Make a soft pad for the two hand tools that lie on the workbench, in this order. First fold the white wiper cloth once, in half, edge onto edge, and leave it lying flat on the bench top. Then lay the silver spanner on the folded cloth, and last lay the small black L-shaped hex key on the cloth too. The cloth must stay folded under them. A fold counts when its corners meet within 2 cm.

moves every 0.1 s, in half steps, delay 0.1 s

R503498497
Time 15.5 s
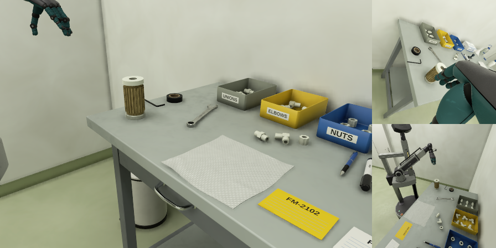C524 R393531498500600500600500492093t515490622i521603619m504605623r487605619l472601598e364494475

R517500496503500500500t500504500i500497501m500496500r500496500l500498501
R541504493504502498500t500507500i500494502m500493500r500493500l500495503
R566510478504506498500t500510500i500491503m500490500r500490500l500493504
R585516460500512500500t500510500i500490503m500489500r500490500l500494503
R594520446497516500500t500511500i500489502m500489500r500490500l501493503
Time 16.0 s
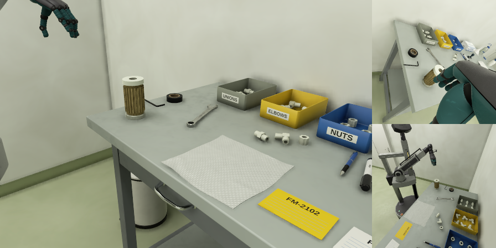C524 R405533494501600502599500488079t515500622i521594622m504595623r488595620l472595602e374496471

R599520443497518500500t500511500i500489501m500489500r500489500l501492503
R601520444497518500500t500510500i500489501m500489500r500489500l501491503
R603520449499518502500t500507500i500490500m500489500r500489500l500491503
R603520451500516500500t500506500i500489500m500489500r500490500l500490502
R603518451500516497500t500505500i500491500m500489500r500489500l500490502
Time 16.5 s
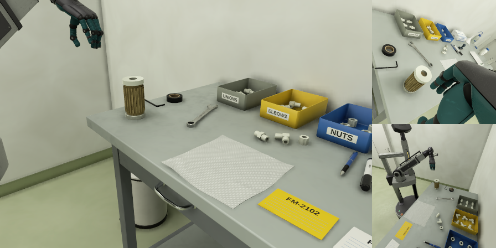C524 R431538481499600501596501473048t515514622i521577623m504577623r488578620l472581606e396501464

R604518450500516497500t500506500i500496500m500495500r500495500l500491501
R604520450498516499500t500507500i500496500m500496500r500496500
R603522451498514499500t500508500
R601526453498514499500t501508498i500491499m500495499
R601528453500516497500t500500499i500499500m500499500
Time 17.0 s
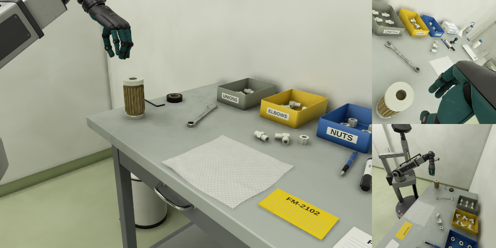C524 R457544469499600500592501460030t515524622i521569623m504569623r488571620l472572607e418506457

R601530453500516497500t500501500
R601536453500516497500m500502500
R600540454501516498500
R597544455500516500500
R595546455498516499500
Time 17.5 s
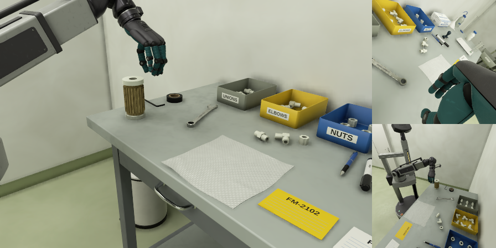C524 R482554457499600500585501447029t515525622i521569623m504570623r488571620l472572607e441513451

R595550458500516497500
R593554456500516497500
R592556458498516499500
R591558459500516500500
R589560461501516498500
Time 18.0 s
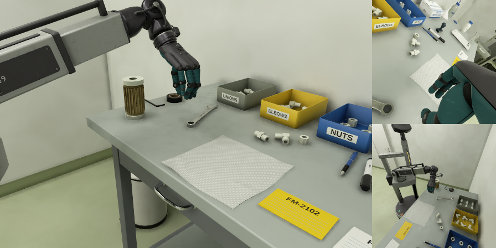C524 R506568446499600500576501435029t515525622i521570623m504570623r488571620l472572607e463525446

R588562460500514497500
R588560460498514499500
R585558463498514499500
R573550468501514498500
R553538475501510498500
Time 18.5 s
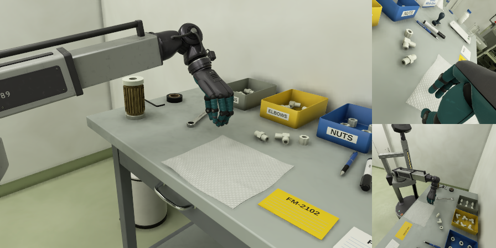C524 R527583436499600500568501426029t515525622i521570623m504570623r488571620l472572607e485537442

R533522483
R514510493498502499500
hold
hold
hold
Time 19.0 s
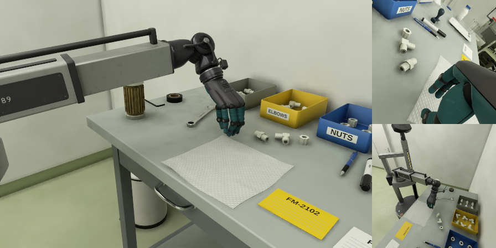C524 R531586435500600500566500425029t515525622i521570623m504570623r488571620l472572607e489540441

hold
R503498497
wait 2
R501502498
R496516502
R492532503500498500500
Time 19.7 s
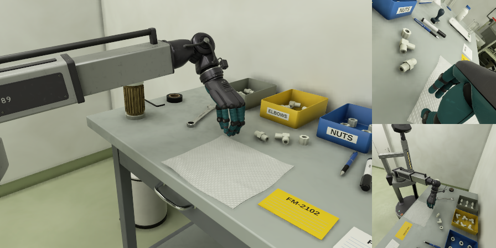C524 R531587435500600500566500425029t515525622i521570623m504570623r488571620l472572607e489541441

R493538502
R497532500
R498518499
R500506497
hold
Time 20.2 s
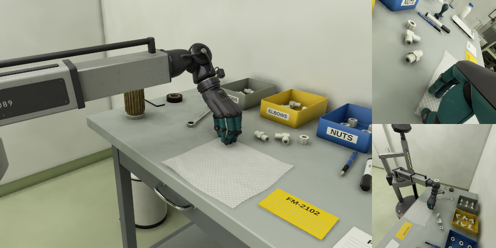C524 R530593435500600500566500425029t516526622i521570623m504570623r488571620l472572607e487546441

Rt499499501
Rt499500501i500497500m500499501r500497500l500495500
R503504497t499504500i500494499m500496500r500494500l500492500
R504504495i500494500m500495500r500494500
Rt499505500i500495500m500495500r500494500l500494500
R504504495t500504500i500497500m500495500r500494500
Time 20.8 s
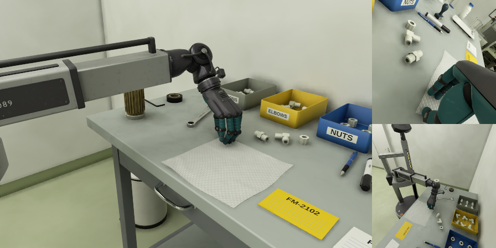C524 R530593435500600500566500425021t515529622i521564623m504566623r488565620l472565608e487546441

R504504495t500504500i500496499m500495500r500494500l500496500
R505504494t500504500i500495499m500495500r500494500
Rt500504500i500497499m500495500r500494500l500497500
R505504494t500504500i500499500m500495500r500494500l500497500
Rt500504500m500495500r500494499l501497500
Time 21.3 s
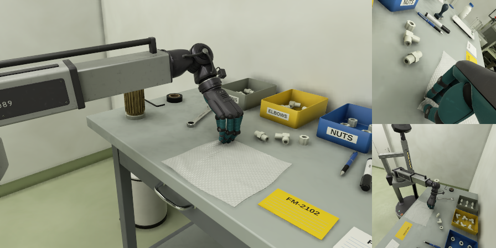C524 R531593434500600500566500425008t515535622i521558622m504557623r488555620l472559608e488546441

R505504494t500504500i500501500m500495500r500494499l501497500
Rt500504500i500499500m500495500r500495500l500496499
R502504494t500504500i500496499m500495500l500496499
R502504494t501504500i500497499m500495500
R505504494t500504500i500496499m500496500l500501500
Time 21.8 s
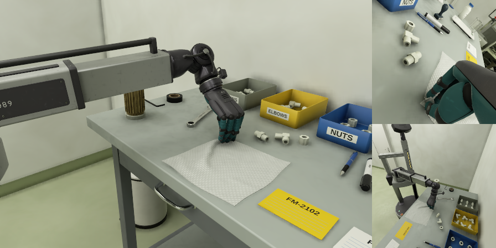C524 R532593434500600500566500425000t515539622i521556621m504551623r488548620l472554607e488546440

R505504494t501500500
R505506494i500503501
R505506494t500501499i500501500l500501501
Ri500497499
R504506495i500497499l500505501
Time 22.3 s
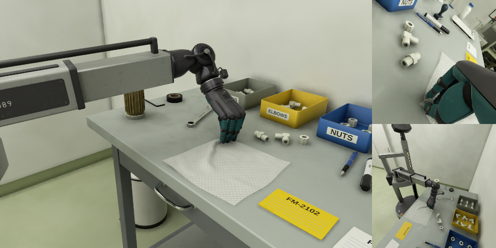C524 R532593433500600500566500425000t515537622i521556621m504549623r488548620l472556607e489546439

R505506494t500502500i500504501
Ri500503501
R505506494i500505502
hold
R505506494i500498500
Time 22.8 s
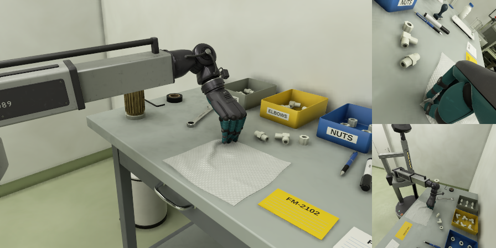C524 R533593432500600500566500425001t515537622i521559622m504549623r488548620l472560608e490546439

Ri500495499
hold
Ri500495499
Ri500495499
Ri500495498
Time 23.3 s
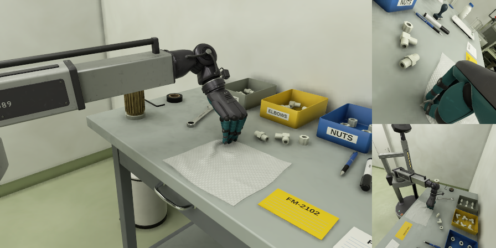C524 R533593432500600500566500425000t515537622i521552620m504549623r488548620l472560608e490546439

Rt501505498i500499499m500498499l500498500
Rt501510497i499497499m500496499
Rt502514495i499495498m501495498l501497500
Rt502514495i499494498
hold
hold
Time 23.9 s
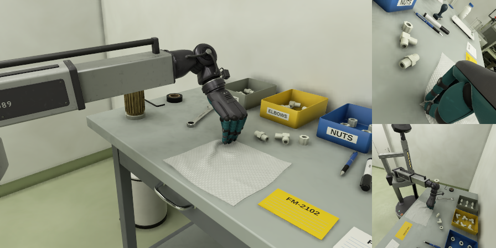C524 R533593432500600500566500425000t515538622i521551620m505548624r488548620l473557607e490546439

R501492498
R503480497
R505468494
R508464491
R516458485
R525452474
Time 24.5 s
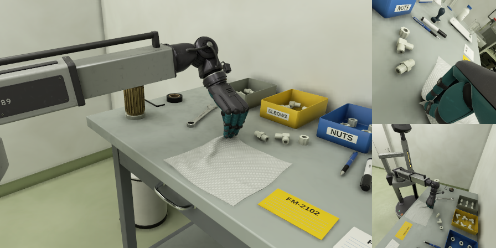C524 R534587431500600500566500425000t515538622i521551620m505549624r488548620l473557607e491541438

R536454462
R545462454
R550482448
R551504447
R549524450
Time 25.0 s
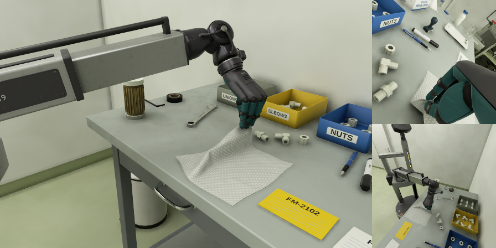C524 R543577422500600500566500425000t515538622i521551620m505549624r488548620l473557607e500532430

R545538454
R536542462
R525542471
R518540479
R514534483
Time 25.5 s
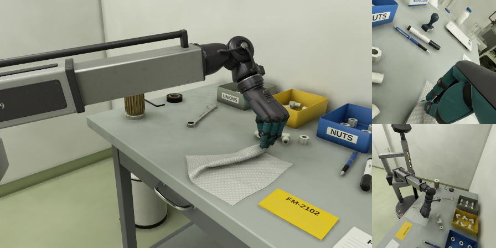C524 R554587410500600500566500425000t515538622i521551620m505549624r488548620l473557607e510542421

R509520489
hold
R501500498
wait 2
Rt501507497i500501500m499502499r499505501l499504500
Rt500496499i500511502m499511500r499513501l499509501
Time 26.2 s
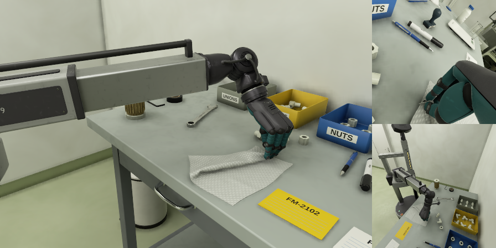C524 R556591409500600500566500425000t515538622i521551620m505549624r488548620l473557607e511544420

Rt500487500i500517503m499519500r499520500l499512500
Rt500485501i500516502m500516500r500515499l501507500
Ri500509501m500511499r501507499l501505500
Rt500496500r501505499l500505500
Rl500504500
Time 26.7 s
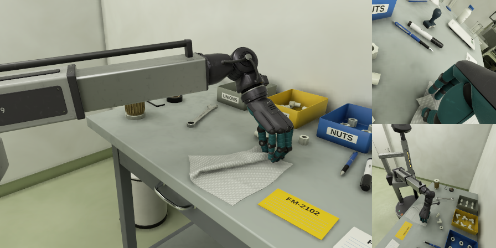C524 R556591409500600500566500425029t515525622i521570623m504568623r487567620l473569608e511544420

hold
hold
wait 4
R500496497
R501480496
R501462496
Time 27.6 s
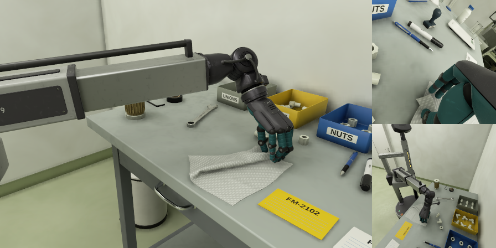C524 R555590409500600500566500425030t515525622i521570623m504570623r487571619l473572608e511543420

R495452496500502500500
R482454493500504500500
R456466493500512500500
R427484495502520501500
R409494495500524500500
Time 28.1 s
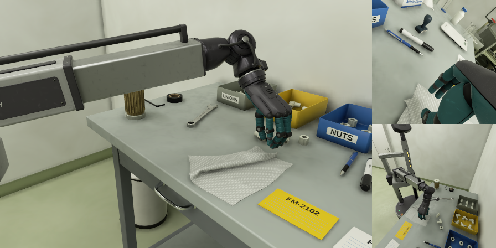C524 R549580408500600500562500421030t515525622i521570623m504570623r487571619l473572608e504535420

R402500494499524502500
R397502493499524502500
R399504495500524503500
R405512494500520503500
R414518492500514503500
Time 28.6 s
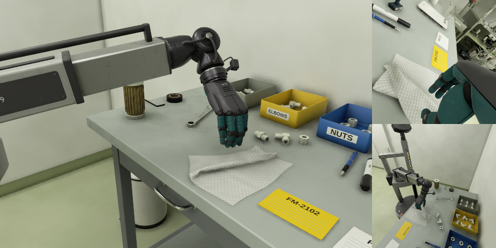C524 R523581407501600500544500410030t515525622i521570623m504570623r487571619l473572608e483536421

R431520494
R454518495
R477512496
hold
R500500500500500500500
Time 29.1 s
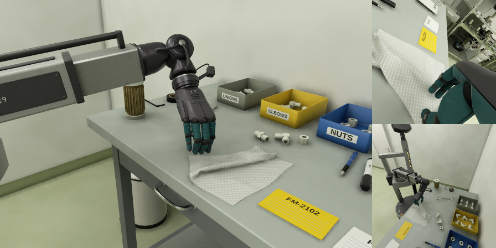C524 R510585406500600500540500408030t515525622i521570623m504570623r487571619l473572608e473539420

hold
R501502498
R495512496500492500500
R491524495500484500500
R490530496500482500500
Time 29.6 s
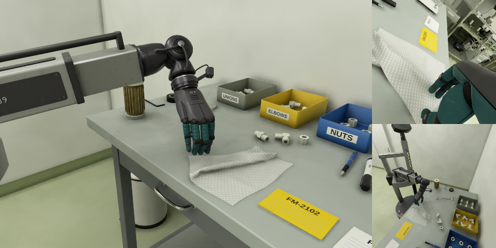C524 R509586406500600500543500410030t515525622i521570623m504570623r487571619l473572608e471541419

R494530498500486500500
R497528497500492500500
R500522497
R500514497
hold
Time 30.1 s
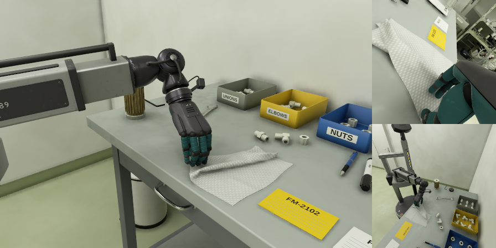C524 R508593406500600499551499414030t515525622i521570623m504570623r487571619l473572608e468546418

hold
hold
R503502497t500503500i500496500m500497500r500497500
R504502495t500505500i500494500m500495500r500496500l500498500
Ri500494500r500496500
R502502494t500504500i500494499m500495500r500496500
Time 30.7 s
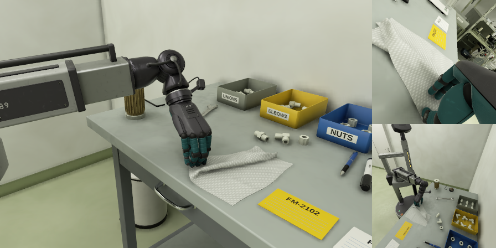C524 R508593406500600500551500414021t515529622i521565623m504566623r487567619l473571608e468546418

R502502494t500504500i500494499m500495500r500496500l500497500
R504502493m500495500r500496500
Rt500504500m500495500r500496500
R504502495t500504500i500498499m500495500r500496500l500497500
R504502495i500496499m500495500r500496500
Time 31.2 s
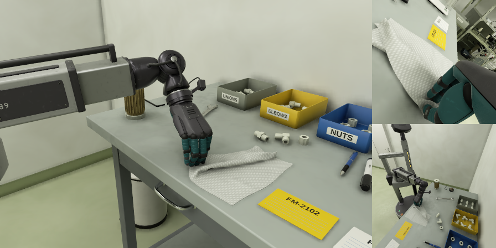C524 R509593405500600500551500414011t515533622i521559622m504559623r487562619l472568608e468546417

R504502493t500503500i500499500m500495500r500496500l500495500
R504502493t500503500i500502501m500495500r500496500l500493500
R504502493t500504500i500502500m500495500r500495500l500493500
Ri500498499m500495500r500495500l500493499
R502502494t500504500i500498499m500495500r500495500l500494499
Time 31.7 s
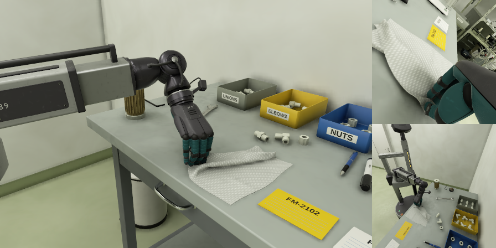C524 R509593404500600500551500414001t515538622i521558622m504551623r487554619l472558608e469546417

R502504494t500504500i500502501r500495500
R504504493t500505500i500504501r500495500l500499500
Rt500501500
R505504494i500499500l500499500
R505504494i500496499l500495499
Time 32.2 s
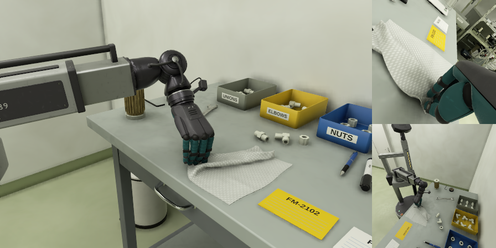C524 R510593404500600500551500414001t515539623i521561622m503549624r487548619l472555607e469546416

R504504493i500495499
R502504494
R502504494
R505504494i500496499
Ri500496499
